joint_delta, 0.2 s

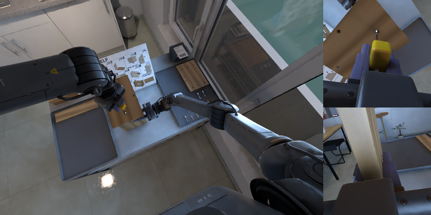R joints 36 15 -71 43 -36 58 10, 460 43 196, 0 100 1, 100 0 -1, 20. L joints 118 12 -125 104 -56 20 35, 460 62 425, 0 0 -100, -58 81 0, 26. Torso joints 659. Base. Camera 209 -21 964, 30 -13 -94, -40 -92 0

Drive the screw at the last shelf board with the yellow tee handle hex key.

R500503503507498492502480 L513488474505532504238474 T499 B500500500
